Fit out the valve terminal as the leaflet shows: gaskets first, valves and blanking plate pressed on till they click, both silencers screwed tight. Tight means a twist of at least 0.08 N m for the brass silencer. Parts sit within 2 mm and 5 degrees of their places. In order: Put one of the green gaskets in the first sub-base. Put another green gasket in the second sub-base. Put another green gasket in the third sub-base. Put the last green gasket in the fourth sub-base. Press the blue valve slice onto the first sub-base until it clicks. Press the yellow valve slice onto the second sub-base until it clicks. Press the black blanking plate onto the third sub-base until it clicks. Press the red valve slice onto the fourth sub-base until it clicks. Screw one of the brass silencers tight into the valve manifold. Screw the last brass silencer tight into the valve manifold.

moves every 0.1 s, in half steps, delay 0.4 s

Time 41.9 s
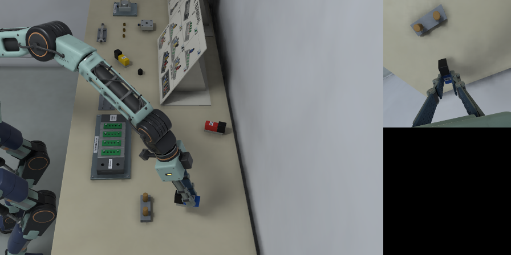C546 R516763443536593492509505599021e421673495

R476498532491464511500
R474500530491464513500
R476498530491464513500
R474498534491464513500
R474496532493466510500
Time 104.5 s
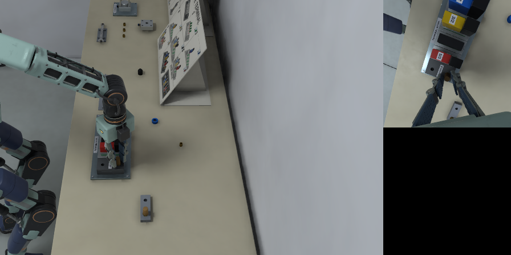C546 R461773479499600499575502566024e389657465

hold
hold
hold
R500500500500508498500
R500500500500546498500
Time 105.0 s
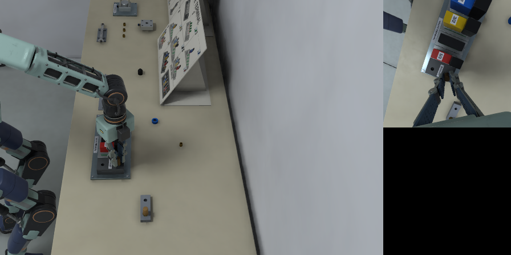C546 R461773479499600499575502566015e389657465

R500500500500586500500e505484522
R500500500500604500500
R500500500498608500500
R500500500498608500500
R500502500498608500500e512482533
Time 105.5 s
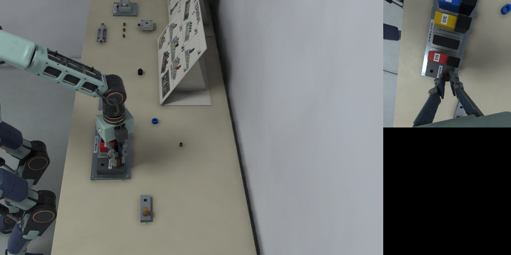C546 R461773479499600499588501547014e389656466

R500502500498608500500
R500502500498608500500
R500502500498610500500
R500502500498610500500
R500502500498608500500e514488533
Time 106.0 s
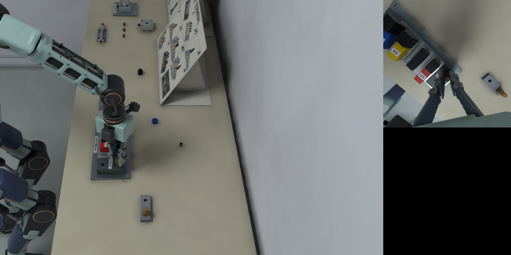C546 R461773479500600499581500442014e392649477

R500502500498608500500
R498502500498608500500
R498502500498608500500
R498502500498606502500
R500502500498608502500e514498533
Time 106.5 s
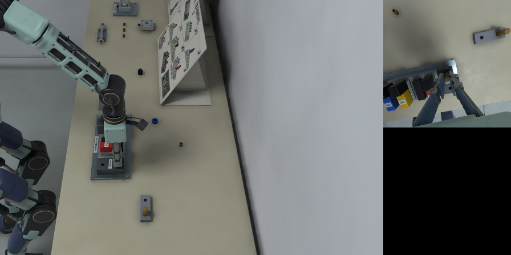C546 R461773479500600499492499400014e396645486

R498504500496608502500
R498504500496606500500
R498504500498608500500
R500504500498608500500
R500504500498608500500e514502529
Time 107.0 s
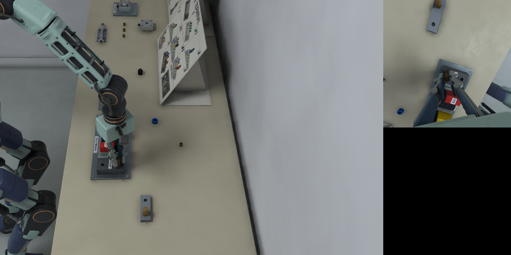C546 R461773479499600499411499454014e399644496

R500504500498608500500
R500504498498606500500
R500504498498608500500
R500504498498610500500
R500504498496610500500e512506533
